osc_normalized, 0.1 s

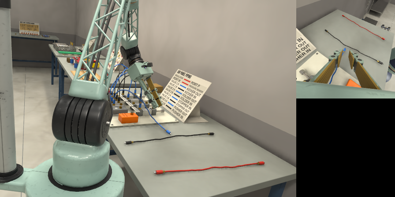R 603 -239 148, -38 -56 -74, -82 57 -1, 30. Base. Camera -617 -176 534, 96 -1 -29, 3 -99 13

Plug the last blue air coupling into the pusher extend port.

[-0.048, -0.106, -0.072, 0.013, -0.012, -0.099, 0.66, 0.000, 0.000, 0.000]
